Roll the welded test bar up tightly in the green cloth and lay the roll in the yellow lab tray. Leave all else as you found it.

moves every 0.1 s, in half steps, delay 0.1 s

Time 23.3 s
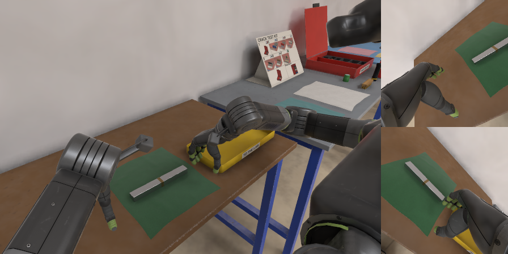C529 R510616403503600501423502564061t515509625i521584626m504584625r488584622l473587609e588595431 L450601348503600503566500425096t515512623i522395624m504394625r487405623l472400605e458567250

Lr502528451l505543452
Lr501506472
Ll500500481
Lr500499497
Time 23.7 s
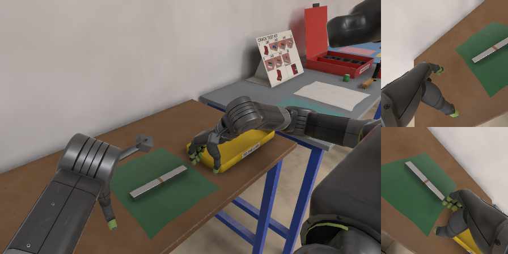C529 R510616403503600501423502564061t515509625i521584626m504584625r488584622l473587609e588595431 L450601348503600503566500425096t515512623i524395624m506394625r489460570l478462565e458567250

Ri500501500m500501500 Lr500500498l501500498
Rt500495500i501507500m501504500r500494498l500499500
Rt500488500i502511501m501511501r500476489l502482500 Lr500500499
Rt500482499i502517499m502517500r502458467l505460486
Rt500484498i502515498m502518500r503463453l506454462
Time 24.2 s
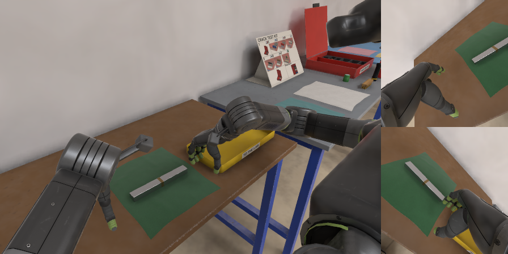C529 R510616403503600501423502564071t515504625i522591626m504588626r488576619l473583610e588595431 L450601348503600503566500425096t515512623i524395624m506394625r490460566l479461560e458567250

Rt500490498r502482459l504472453
Rr501496476l501492465
hold
Rr500499497
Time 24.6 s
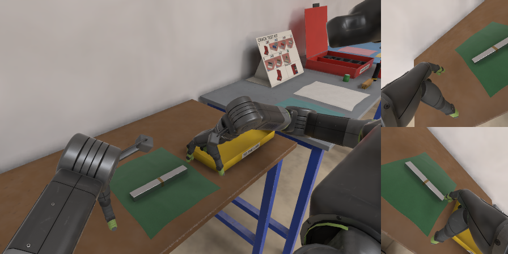C529 R510616403503600501423502564096t515488623i524605624m506606626r490541570l478538564e588595431 L450601348503600503566500425096t515512623i524395624m506394625r490460566l479461560e458567250

Rr500500498l501500498
R504502497t500510501i500491501m500495499 L516508511498504502500t500495501i500508501m500506500
R504514491t500516501i500486501m500489499 L538526530496508503500t500489501i500514501m500511500
R504524487t500513501i500486501m500489500 L557544547496512503500t500489501i500514501m500512500e480494548
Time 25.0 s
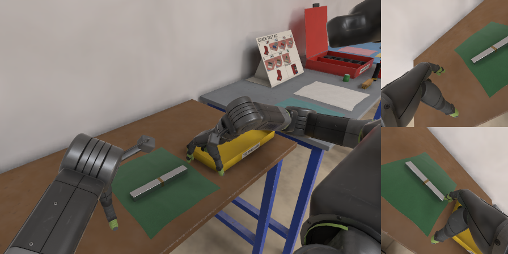C529 R510616403503600501423502564094t515493624i523600625m506603625r490540566l479539560e588595431 L452602350503600503565500424096t515510624i524399625m506397625r490460566l479461560e458567251

R504526487t500511500i500488500m500487500 L562548552497512505500t500487500i500511500m500512500
R504522491t500512500i500488500m500487500 L562548552497512505500t500488500i500511500m500512500
R505518493t500513500i500489500m500488500 L564548550497512505500t500487500i500511500m500512500
R504516497t500512500i500489500m500488500 L561550548496512503500t500487500i500511500m500512500
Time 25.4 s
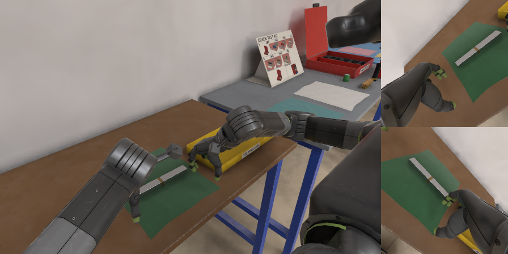C529 R511622400503600501423502563062t515509624i523583626m506587625r490540566l479539560e588598430 L463613360500600500558499419065t515494624i524416626m506413625r490460566l479461560e454566262

R502514500t500510500i500495500m500488500 L554550543496510503500t500488500i500510500m500512500
R502514500t500502500i500495500m500494500 L542550531498508502500t500491500i500505500m501505500
R502514500t500502500i500496500m500495500 L523544516t500498500i500504500m501505500
R502510500t500499500i500499500m500499500 L511534504t500498500m500503500
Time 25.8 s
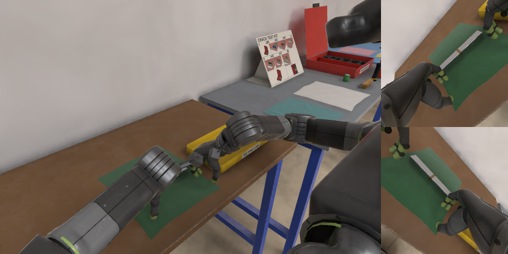C529 R511625400503600501423502563042t515519624i523575626m506575625r490540566l479539560e589600429 L473623367498600498553499415040t515481624i524426626m506424625r490460566l479461560e451569275

R502504500t501508499i500496499m500496499r500500499l500500499 Li500503500l500500499
Rt500501500i500499500m500498500r500501500l500501500 Lt501489498i499506498m500506498r500500498l500500498
Rt500505499i500496499m500498499l500501500 Lt500499500i500501500m500501500r501500500l500500499
Rt501512498i500493499m500494499r500501498l500500498 Li500498500r500500501l500500501
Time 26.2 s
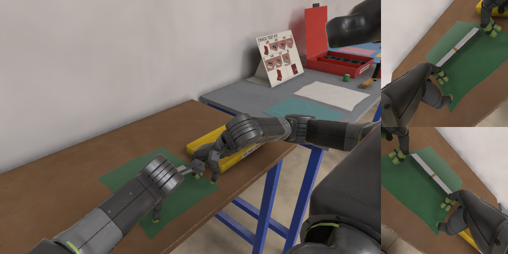C529 R511626400503600501423502564035t515522624i523572625m506572625r490540566l479539559e589601429 L473626368498600498552499415030t516476624i523431625m506429624r490460565l479461559e451571277

Rt500499500i500501500m500500501r500499500l500499500 Lt499504501r500500501l500500501
Ri500503501r500499501
L502496500
R502498502
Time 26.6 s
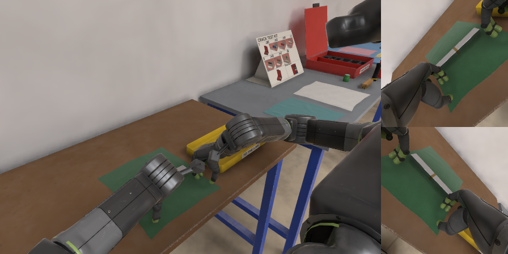C529 R511626400503600501423502564034t515523624i523572625m506571626r490540566l479539559e589601429 L473626368498600498552499415036t515479624i524428625m506428625r490460566l478461560e451571276

L504496499
hold
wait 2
R502504500 L502502502
R504512499500498502500 L505514503498500502500
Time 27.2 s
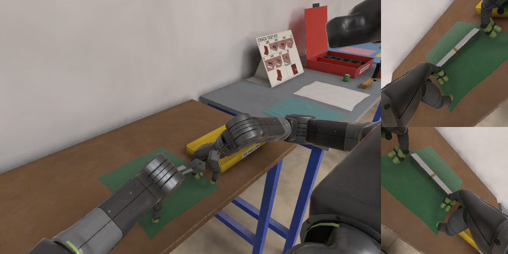C529 R511626401503600501423502564036t515521624i523572626m506572626r490540566l479539559e590601429 L473626368498600498552499415036t515479624i524427625m506428625r490460566l478461560e451571276

R506520499 L505522503
R506520499 L504522501
R504516499 L502514500
R504510499 L502510498
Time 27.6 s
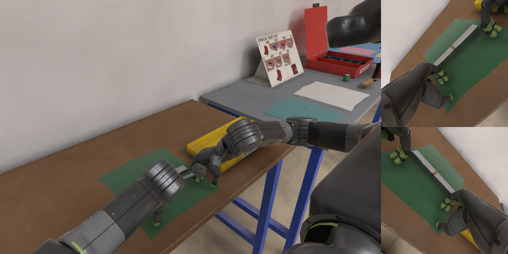C529 R511630401502600501422501563036t515521624i523572626m506572626r490540566l479539559e591603429 L474630368498600497552499415036t515479624i524427625m506428625r490460566l478461560e451572278

R502506500 L502506500
R502508502 L502508498
Rm500501500
L502508498
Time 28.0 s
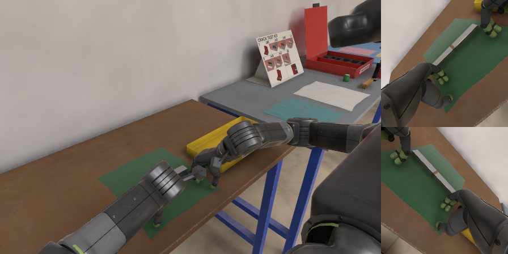C529 R511631401501600501422500563036t515521624i523572625m506571625r490540566l479539559e592604429 L474631368497600498552500415036t515479624i523428625m506428625r490460566l478461560e451573278

Ri501500500
Rm500501500
Rt500501501i501501500
Rt500502500i500498500m500498500 Lt500496500i500502500m500503500
Rt500505500i500496500m500495500 L502508500t500494500i500504500m500505500
R500506502 L500506502
R498506502t500505500i500495500m500495500 L499506504t501494500i500504500m500505500
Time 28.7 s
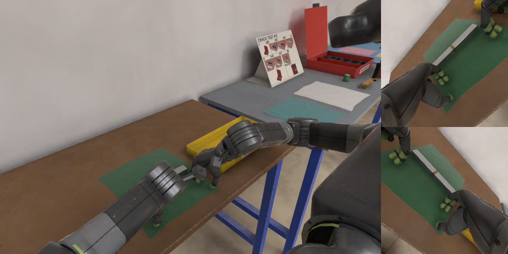C529 R511631401502600501422501563031t515523624i524571625m506568625r490540566l479539559e592604429 L473631368497600498552500415030t514476625i523430625m506432625r490460566l478461560e451573278

R498506502t500504500i500495500m500495500 Lt501495500i500504500m500505500
R498506502t500504500i500495500m500495500 L500506502t501495500i500504500m500505500
R498506502t500504500i500495500m500495500 L500506502t501494500i500504500m500505500
R498506502t500504500i500495500m500495500 L499506504t500494500i500504500m500505500
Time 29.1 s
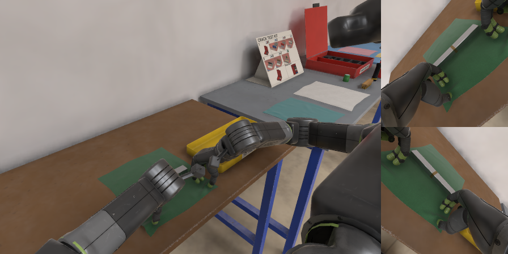C529 R510631401502600501422501563024t515526624i524567625m506563625r490540566l479539559e592604429 L473631369497600498552499415022t515473625i523433625m506437625r490460566l478461560e451573279

R498506502t500505500i500495500m500495500 L499506504t501494500i500504500m500505500
R498506502t500505500i500495500m500495500 L499504504t501493499i500505500m500505500
R498506502t500505500i500494500m500495500 Lt501493499i500505500m500505500
R498506502t500505500i500494500m500495500 L499506504t501493500i500505500m500505500
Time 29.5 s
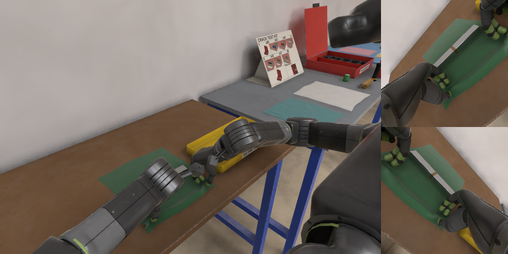C529 R509631402502600501422500563014t515531624i524562626m506557625r490540566l479539559e591604429 L473631370498600498553499415011t515467625i523438625m506443625r490460566l478461560e451573280

Rt500505500i500494500m500495500 Li500505500m500505500
R502506500t500505500i500494500m500495500 L502504500t500496500i500505500m500505500
Rt500505500i500493500m500494500 Lt500493500i500505500m500506500
Rt500505500i500498500m500494500 Li500506500
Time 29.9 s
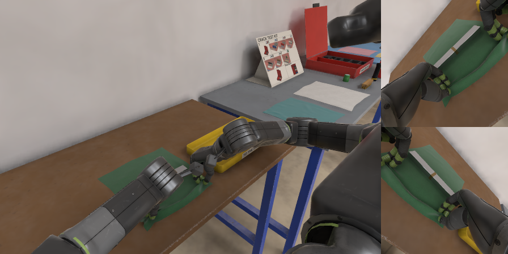C529 R509630403501600501422500563002t515537625i524556626m506551626r490540566l479539559e591604429 L472631371497600498553499415001t515462625i524442626m506449626r490460566l478461560e451573280

Rt500506500i500500499 L504506497t500493499i500507499m500504499
Rt500508499 Lt500497499i500507500m500502499
Rt500507498i499493499m500496498r500501499 Li500506499
Rt501513495i498490498m499492496r500501498l500501498 Lt500495498i500504499m500503498
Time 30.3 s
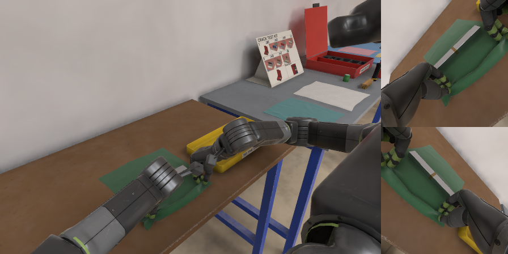C529 R509630403502600502422500563000t515538626i524556626m507550627r490540566l479539559e591603429 L472630371497600498553500415000t515461626i524448626m507450627r490460566l478461560e451573280

Rt502520492i497487496m498489494r500500497l501500497 Lt500489496i498504498m499506497r500500499l501500499
Rt502522492i497487495m498489494r500500497l501501497 Lt501482493i497506497m499509495r500500497l501500497
Rr500500497l501501497 Lt502477492i497506497m498511495
Rr500500497 Li498506497r500500497
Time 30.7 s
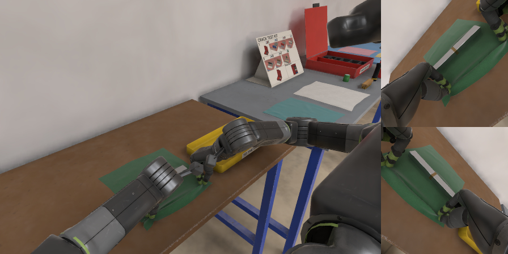C529 R509630403502600501422501563000t515538625i524548625m503547626r490540563l479539556e591603429 L472631371497600498553500415000t515461625i523451625m507450626r490460564l479461558e451573280

Rr500500497l500500498 Li499506497r500500497l501499497
Ri497494497r500500497l500500498 Li499506497m501509495
Rl500500498 Lr500500497
Rr500501497l500501498 Lr500500497l500500498
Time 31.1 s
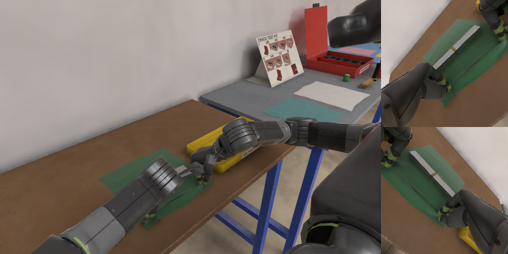C529 R509630403502600501422501563000t515538625i524548625m503547626r490540560l479540554e591603429 L472631371497600498553500415000t515457625i523454624m505453625r490460561l479460555e451573280

Rl500501498 Lt502481493l500500498
Lr500499497l500500498
Rr499501499l500501499 Li498506497l500499498
R504504499r499501499 L504502499
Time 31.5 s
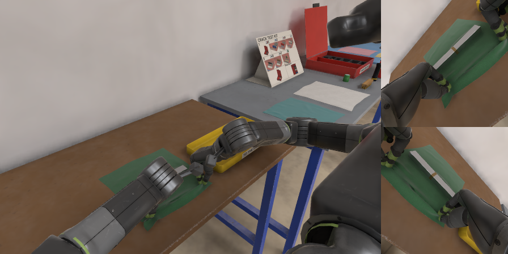C529 R509630402502600501422501563000t514539625i523548625m503548626r491541557l478541551e591603429 L472631371497600498553500415000t516457625i523452625m507453625r490460558l479460552e451573280

R502500500 L504498499r499499499
R500492502r500501499 L500492502l500499499
R499486504 L499484504r500498499
R499486504r500501499 L499484504
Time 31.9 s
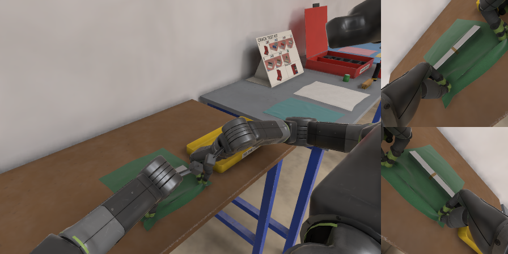C529 R508630403502600501422501563000t514538625i523548625m503547626r490542556l478542551e591603429 L472630371498600497552499415000t516457625i523453625m507453626r490459557l478459551e451573280

R500490502 L500490502
hold
Lr499499500
hold
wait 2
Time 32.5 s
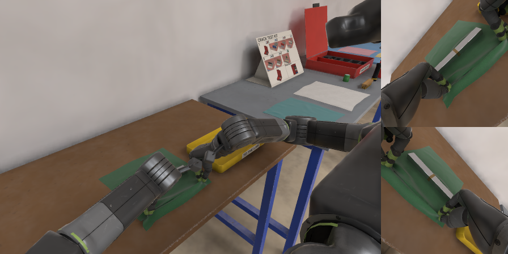C529 R508628403502600501422501563000t514538625i523548625m503547626r490543556l478542551e590602429 L471628372498600497552499415000t515457625i523453625m507454625r490457556l478458551e451572280

L502500500
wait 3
L509498484500502498500
L517500471
L517506473
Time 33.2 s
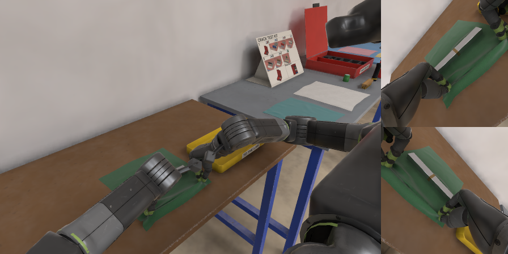C529 R508628403502600501422501563000t514539625i523548625m503547626r490543556l478542551e590602429 L472629370498600497552499414000t515457625i523453625m507454625r490457556l478458551e451572278

L511512484
L505512493
L503510495
L502506500
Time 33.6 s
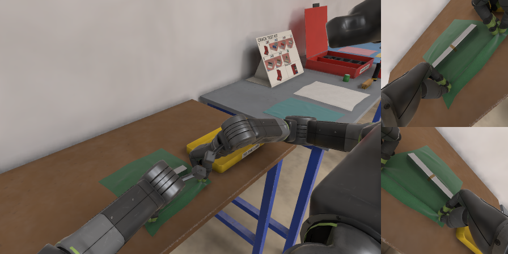C529 R508628403502600501422501563000t514539625i523548625m503547626r490543556l478542551e590602429 L474631367498600497552499414000t515457625i523453625m507454625r490457556l478458551e451573277

hold
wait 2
L502504500
L504502497
L507502493
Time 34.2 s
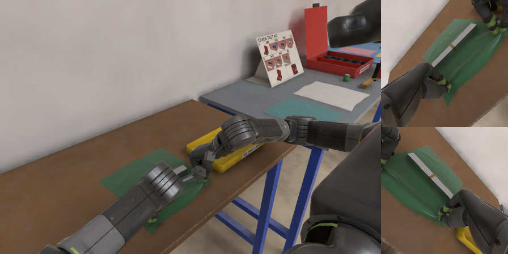C529 R508629403502600501422501563000t514539625i523548625m503547626r490543556l478542551e590602429 L474631367498600497552499414000t515457625i523453625m507454625r490457556l478458551e451573277

L512502488
L516502485
L517502483
R502498500 L517502483
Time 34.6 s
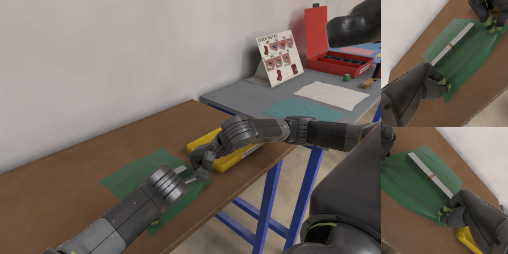C529 R508628403502600501422501563000t514539625i523548625m503547626r490543556l478542551e590602429 L475631365498600497552499414000t515457625i524452625m507454625r490457556l478458551e451573276

L517502483
hold
L507502495
hold
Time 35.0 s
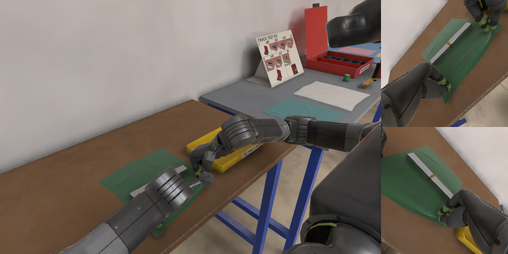C529 R508629403502600501422501563000t514539625i523548625m503547626r490543556l478542551e590602429 L478631363498600498552499414000t516456625i524452625m507454625r490457556l478458551e451574274

hold
L502492500t501484494i499503499m499505497l500500501
L502486500t500499498i501494500m500492500r500500503l501502502
L500478502t500514500i501484501m501483501r501504506l501502505
L497476507t499520500i500484500m500480501r500503509l501502507
L487476517t499520501i499484500m500486501l500501506
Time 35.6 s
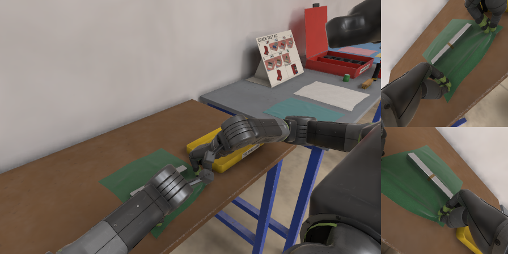C529 R508629403502600501422501563000t514539625i523548625m503547626r490543556l478542551e590602429 L478629363499600497552498414000t516457624i525446625m507448624r490458559l479460553e451573274

L480482526i499490500m499489500r500500504
L483492521l500500502
L492502514
L499504504500498502500
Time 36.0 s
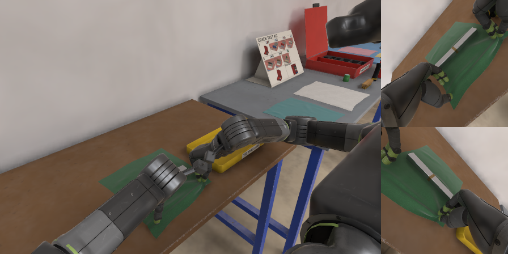C529 R508629403502600501422501563000t514539625i523548625m503547626r490543556l478542551e590602429 L474626366499600497552498414031t515476625i524430626m507430626r490460566l478461559e451572276

hold
hold
hold
R502498502497500505500 L505498505500496500500t500504500i500496500m500497500
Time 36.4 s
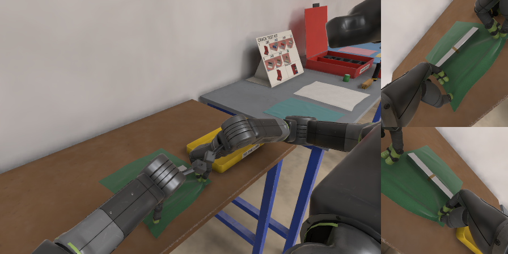C529 R508628403502600501422501563000t514539625i523548625m503547626r490543556l478542551e590602429 L474626367498600497552499415032t515477625i524430626m506429626r490460566l479461560e451572277

R504498501493500507500 L508500509500492500500t500507500i500493500m500493500
R504498501492500510500 L508502509500492500500
R506498501492500510500 L505504505500494500500
L502502502500496500500
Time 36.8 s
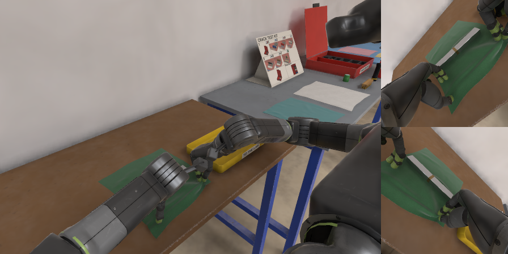C529 R508629403498600497422500563000t514538625i523548625m503547626r490543556l478542551e593604429 L475627368498600497556499417045t515483625i524423626m506423626r490460566l479461560e451572279

R502498500
hold
hold
hold
hold
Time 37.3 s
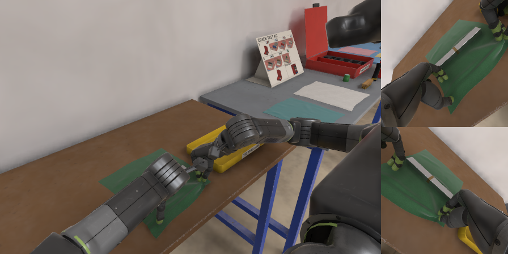C529 R508629403496600495422500563000t514538625i523548625m503547626r490543556l478542551e594604429 L475628369498600497557498418046t515483625i524423626m506422626r490460566l479461560e451573280

L502502498
L500510498
L500514498500500502500
L502514500
L504512499
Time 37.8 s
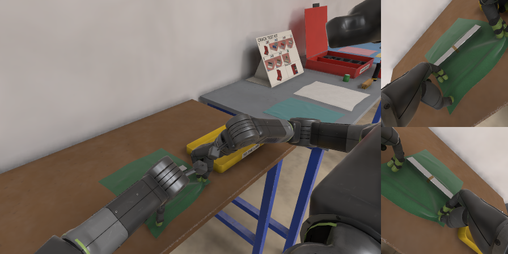C529 R508629403496600495422500563000t514538625i523548625m503547626r490543556l478542551e594604429 L474630368498600497557499418046t515483625i524423626m506422626r490460566l479461560e451574280

L504510499
L502508498
L502508498
Li500499500
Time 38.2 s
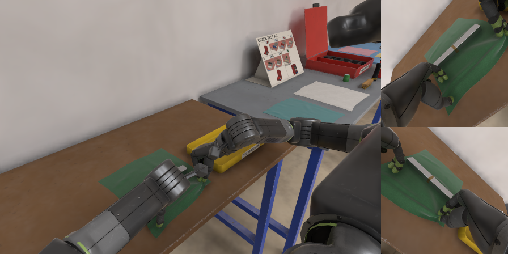C529 R508628403496600495422500563000t514539625i523548625m503547626r490543556l478542551e594604429 L474631369497600498557500418046t515484625i523423625m506422625r490460566l479461560e451574280

hold
Lt500501499i501498500
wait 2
Lt500497500i500502500m500503500
L502506500t500495500i500504500m500505500
L500506500498500498500
L500506500t500496500i500504500m500505500
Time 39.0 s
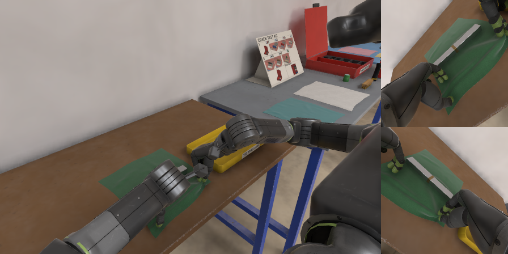C529 R508629403496600495422500563000t514539625i523548625m503547626r490543556l478542551e594604429 L474631369497600498557500418042t515482624i523425625m506426625r490460566l479461560e451575280

L500506500t500496500i500504500m500505500
L500506502m500505500
L500506502t500496500i500504500m500505500
L500506502m500505500
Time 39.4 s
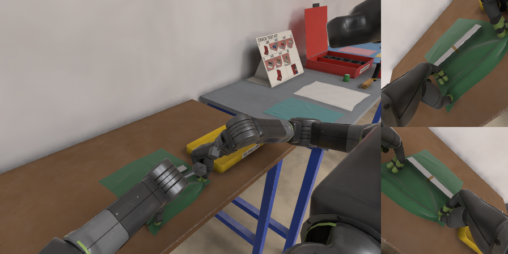C529 R508628403496600495422500563000t514539625i523548625m503547626r490543556l478542551e594604429 L473631370497600498557500418035t515479624i523428625m506430625r490460566l479461560e451575280

L500506500t500496500i500503500m500505500
L500506500t500496500i500503501m500505500
L498506502t500496500i500503501m500505500
L498506502t500496500i500503500m500505500
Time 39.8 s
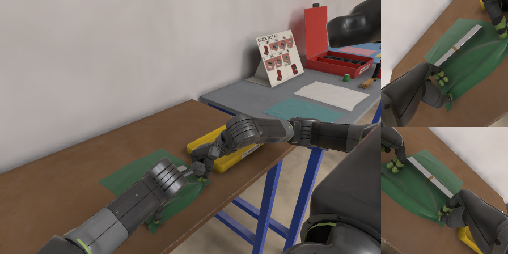C529 R508628403496600495422500563000t514539625i523548625m503547626r490543556l478542551e594604429 L473631370498600498557500418028t515476624i523431625m506434625r490460566l479461560e451574281

R502498500 L498506500t500496500i500504500m500505500
L500506500t500496500i500504500m500505500
L498506500t500495500m500505500
L500506500t500495500i500504500m500506500
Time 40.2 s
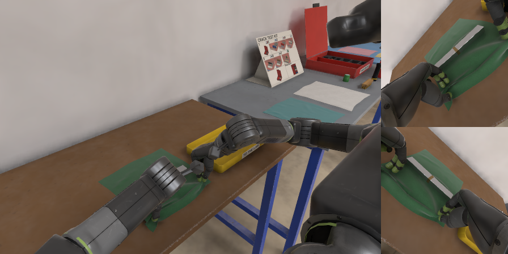C529 R508628403496600495422500563000t514539625i523548625m503547626r490543556l478542551e594604429 L472631371498600498557500418019t515472624i523436625m506441626r490460566l479461560e451574281

Lt500495500i500504500m500506500
Lt500494500i500504500m500506500
Lt500494500i500504500m500506499
Lt500494499i500504500m500506499
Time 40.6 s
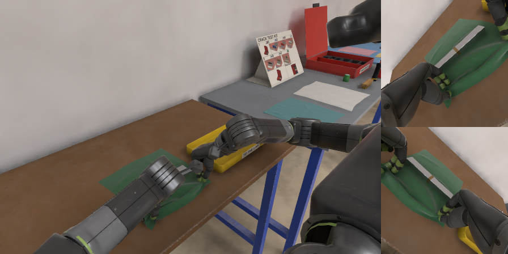C529 R508628403496600495422500563000t514539625i523548625m503547626r490543556l478542551e594604429 L472631372498600498557500418009t515468625i524440625m507447626r490460566l479461560e451574282

Lt500493499i500505500m500505499
Lt500494500i500505500
Lt500495500i500501500
Lt500493500i500499500
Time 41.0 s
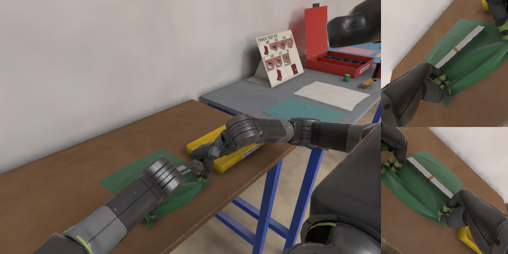C529 R508629404496600495422500563000t514539625i523548625m503547626r490543556l478542551e594604429 L472631372497600498557500418001t515464625i524444626m507451626r490460566l479461560e451574282

Lt500495498i500503499
Lt501489496i499507498m499506497r500500499l500500499
Lt501483493i498510497m498510495r500500497l501500497
Lt502479493i498510497m498511495
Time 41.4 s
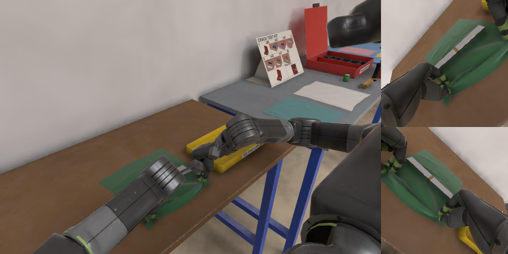C529 R508628403496600495422500563000t514539625i523548625m503547626r490543556l478542551e594604429 L472631372497600498557500418000t515463625i524445625m507450626r490460566l478461559e451574282

Lt502480493i498508497r500500497
Lr500500497l501499497
hold
Lr500500497
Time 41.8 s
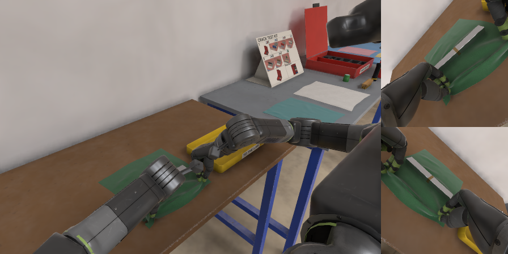C529 R508628403496600495422500563000t514539625i523548625m503547626r490543556l478542551e594604429 L472631372497600498557500418000t516461625i524448625m505451626r490460562l479461556e451574282

Lr500500497l500500498
Ll500500498
Lr500499497l500500498
Ll500499498
hold
